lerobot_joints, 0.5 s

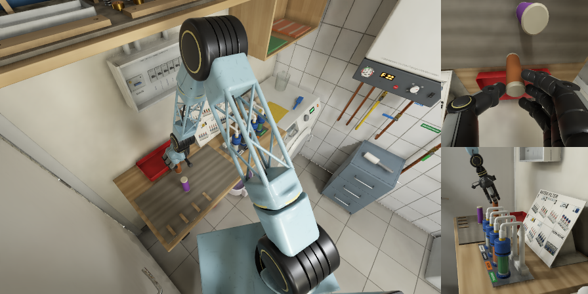R joints -18 46 10 117 -3 -4 -94, 644 319 178, 28 26 -92, -52 85 8, 34, tips 0 -28 175, 30 20 176, 0 30 178, -30 20 176. Torso joints 780. Camera 14 189 1045, 61 -12 -78, -19 -98 0
{"j1.pos": -18.0, "j2.pos": 45.8, "j3.pos": 9.6, "j4.pos": 117.3, "j5.pos": -3.1, "j6.pos": -4.0, "j7.pos": -93.8, "grip.pos": 22, "thumb_x.pos": 0.0, "thumb_y.pos": -27.5, "thumb_z.pos": 174.8, "index_x.pos": 30.3, "index_y.pos": 20.0, "index_z.pos": 176.3, "middle_x.pos": 0.0, "middle_y.pos": 29.6, "middle_z.pos": 178.3, "ring_x.pos": -30.3, "ring_y.pos": 19.8, "ring_z.pos": 176.5, "t1.pos": 780.2}

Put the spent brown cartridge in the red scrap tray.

{"j1.pos": -20.2, "j2.pos": 50.8, "j3.pos": 9.3, "j4.pos": 100.9, "j5.pos": -3.8, "j6.pos": 6.6, "j7.pos": -92.1, "grip.pos": 13, "thumb_x.pos": 0.0, "thumb_y.pos": -21.0, "thumb_z.pos": 172.5, "index_x.pos": 30.3, "index_y.pos": 19.6, "index_z.pos": 176.2, "middle_x.pos": 0.0, "middle_y.pos": 18.7, "middle_z.pos": 175.3, "ring_x.pos": -30.3, "ring_y.pos": 19.9, "ring_z.pos": 176.6, "t1.pos": 780.2}
